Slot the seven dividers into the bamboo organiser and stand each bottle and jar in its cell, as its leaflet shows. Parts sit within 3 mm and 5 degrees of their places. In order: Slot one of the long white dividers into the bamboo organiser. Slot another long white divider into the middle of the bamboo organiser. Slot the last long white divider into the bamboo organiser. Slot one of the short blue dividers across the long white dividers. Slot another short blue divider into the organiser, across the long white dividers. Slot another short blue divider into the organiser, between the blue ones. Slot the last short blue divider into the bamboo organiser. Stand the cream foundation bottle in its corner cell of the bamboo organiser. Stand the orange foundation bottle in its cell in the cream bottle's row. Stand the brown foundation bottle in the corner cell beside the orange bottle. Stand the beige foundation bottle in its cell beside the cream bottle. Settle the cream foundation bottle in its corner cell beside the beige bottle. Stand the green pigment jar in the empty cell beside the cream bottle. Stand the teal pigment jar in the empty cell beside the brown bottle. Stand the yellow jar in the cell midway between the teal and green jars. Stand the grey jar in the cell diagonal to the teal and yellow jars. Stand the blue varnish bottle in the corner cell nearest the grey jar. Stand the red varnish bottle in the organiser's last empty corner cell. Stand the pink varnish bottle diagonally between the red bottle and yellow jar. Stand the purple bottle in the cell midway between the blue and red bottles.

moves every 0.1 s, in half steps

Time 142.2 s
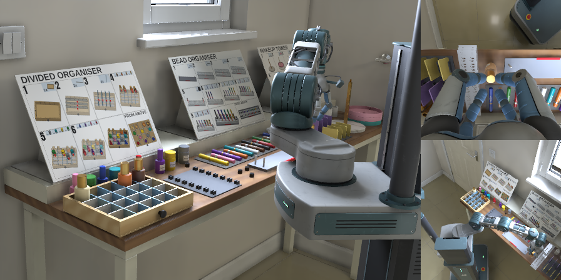C516 R596618731500600500401500490033t500474658i526500658m500526658r475500658e575549662

R502510499t500498500i502500500m500502500r497500500
R505520497
R504534498
R502540499
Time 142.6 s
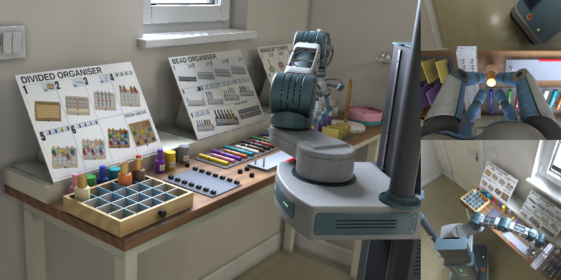C516 R597622730500600500401500490036t500472658i527500658m500527658r473500658e575550662

R499534498
R499522498
R500510500
hold
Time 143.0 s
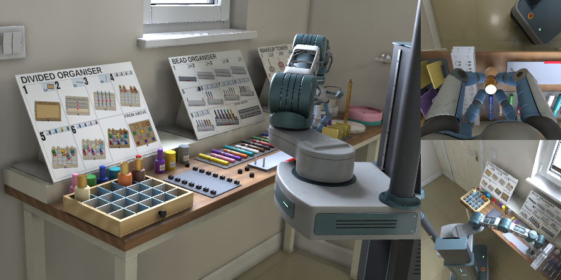C516 R597628730500600500401500490036t500472658i528500658m500528658r472500658e575552663

hold
hold
Rt500505500i494500500m500495500r506500500
hold
Rt500505500i494500500m500495500r506500500
